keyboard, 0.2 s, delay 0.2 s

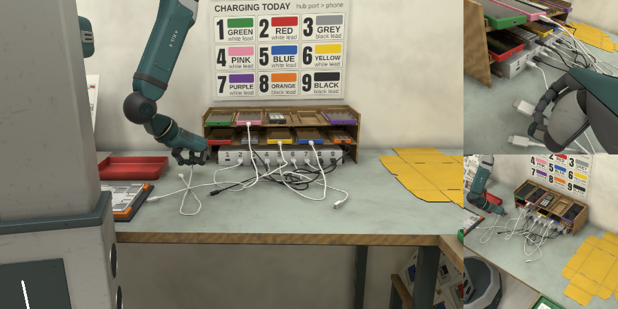R -112 324 985, -5 89 45, 100 2 7, 0, tips 18 35 107, 20 50 108, 7 45 63. Base. Camera 1178, -1 29 96, 100 3 0

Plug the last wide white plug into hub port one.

> d31 f8 w13 i1 e2 j1 thumb 1 4 -3 index 1 -3 -3
